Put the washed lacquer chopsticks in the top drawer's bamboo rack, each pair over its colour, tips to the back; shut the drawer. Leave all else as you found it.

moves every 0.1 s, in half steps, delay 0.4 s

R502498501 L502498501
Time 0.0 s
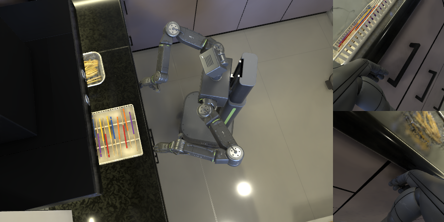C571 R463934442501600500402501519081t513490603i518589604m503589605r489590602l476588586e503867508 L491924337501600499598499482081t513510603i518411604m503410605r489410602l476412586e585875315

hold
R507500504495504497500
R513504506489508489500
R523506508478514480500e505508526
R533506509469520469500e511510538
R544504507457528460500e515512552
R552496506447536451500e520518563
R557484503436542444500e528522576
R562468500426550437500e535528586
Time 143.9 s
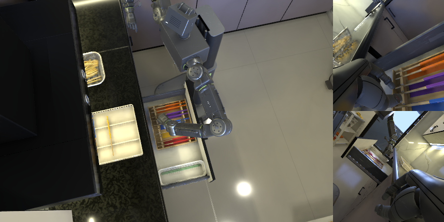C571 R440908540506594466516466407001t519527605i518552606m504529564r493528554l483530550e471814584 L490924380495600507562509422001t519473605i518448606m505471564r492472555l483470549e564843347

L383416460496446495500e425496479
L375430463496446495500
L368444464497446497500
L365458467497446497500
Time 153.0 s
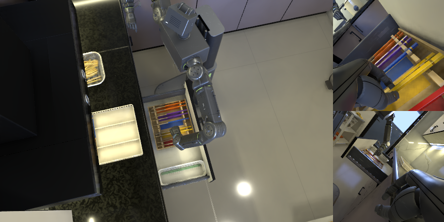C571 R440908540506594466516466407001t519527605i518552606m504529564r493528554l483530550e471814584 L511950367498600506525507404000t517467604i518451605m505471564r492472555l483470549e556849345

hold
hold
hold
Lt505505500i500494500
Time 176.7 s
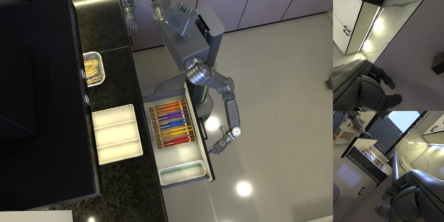C571 R440908540506594466516466407001t519527605i518552606m504529564r493528554l483530550e471814584 L564942334448571452553570548001t519474604i518448605m505471564r492472555l483470549e585897427

L375502474i501485504e468524490
L368502472i502485504e466524481
L368500470i502485503e465524474
L367498468i503485502e465524467
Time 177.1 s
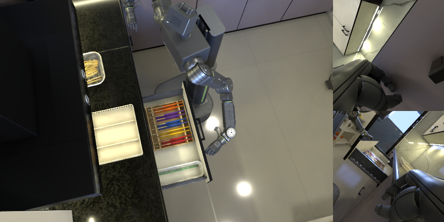C571 R441908541505594466516466407001t519527605i518552606m504529564r493528554l483530550e471814584 L554942332449571452552570548000t519474604i517455603m505471564r492472555l483470549e583899428

L367498465i502487502e462524461
L367496465i501490502e461524457
L370496466i499495501e462522451
L372496466e459520448
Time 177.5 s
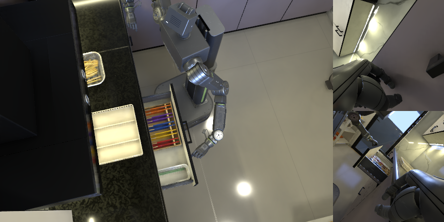C571 R441908541506594466516466407001t519527605i518552606m504529564r493528554l483530550e471814584 L534942328449571452553570548002t519474604i518446606m505471564r492472555l483470549e578902426

L377500468e458518447
L383502470e454516448
L393504475e455514452
L404502479e456512456
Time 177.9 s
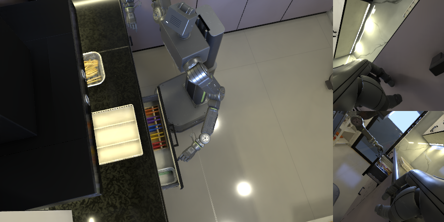C571 R440908541506594466516466407001t519527605i518552606m504529564r493528554l483530550e471814584 L513942323449571452553570548004t519474604i518443607m505471564r492472555l483470549e572906419

L419502484i500495501e463508465
L434500487e470506470
L451498491i499496501e478502477
L465498495e485500482
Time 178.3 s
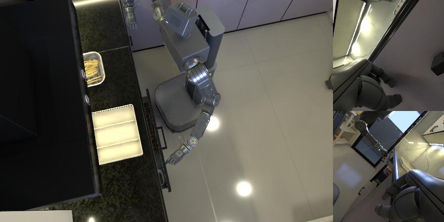C571 R440908540506594466516466407001t519527605i518552606m504529564r493528554l483530550e471814584 L495942318448571452552570548004t519474604i517443606m505471564r492472555l483470549e565909411

L481496495e495500488
L497494500e508498494
L522488505e528492503
L547482510e546486511
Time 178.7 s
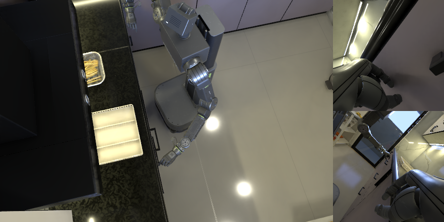C571 R440908540506594466516466407001t519527605i518552606m504529564r493528554l483530550e471814584 L485942316449571452552570548004t519474604i516444607m505471564r492472555l483470549e559910406

L572474515e562480521
L591468518e571476532
L598466520e569474539
L596468521e560476544
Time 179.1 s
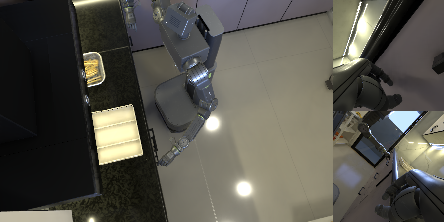C571 R440908540506594466516466407001t519527605i518552606m504529564r493528554l483530550e471814584 L484941317449571452553570548006t519474604i516439608m505471564r492472555l483470549e560910405

L577476517e544480537
L556484511e529486528
L531492506e513492515
Le505498509
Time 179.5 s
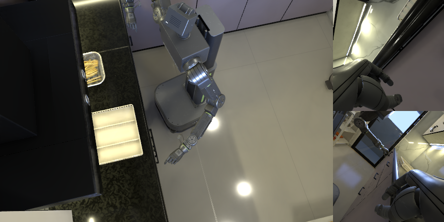C571 R440908540506594466516466407001t519527605i518552606m504529564r493528554l483530550e471814584 L498936319449571452553570548006t519474604i516438608m505471564r492472555l483470549e570906409

hold
hold
L502500499
hold
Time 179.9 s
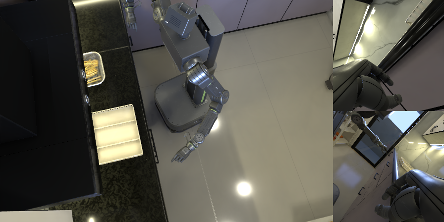C571 R440908540506594466516466407001t519527605i518552606m504529564r493528554l483530550e471814584 L507934321449571452553570548006t519474604i516438608m505471564r492472555l483470549e576903413

hold
hold
hold
hold
hold
L502502499
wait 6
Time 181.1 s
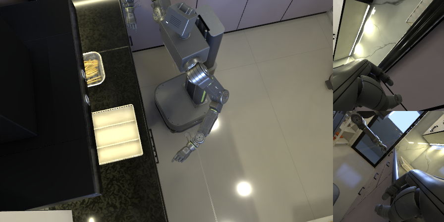C571 R440908540506594466516466407001t519527605i518552606m504529564r493528554l483530550e471814584 L507934321449571452553570548006t519474604i516438608m505471564r492472555l483470549e576903414

hold
hold
hold
hold
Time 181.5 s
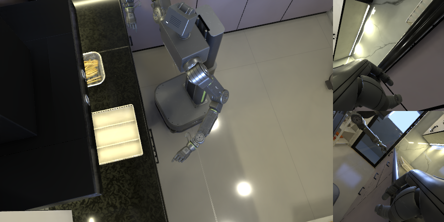C571 R440908540506594466516466407001t519527605i518552606m504529564r493528554l483530550e471814584 L507934321449571452553570548006t519474604i516438608m505471564r492472555l483470549e576904414

hold
hold
hold
hold
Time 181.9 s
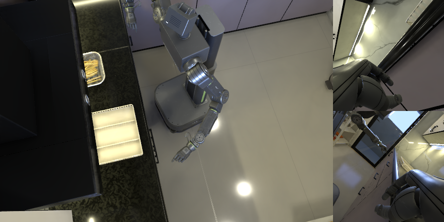C571 R440908540506594466516466407001t519527605i518552606m504529564r493528554l483530550e471814584 L507934321449571452553570548006t519474604i516438608m505471564r492472555l483470549e576904414

done
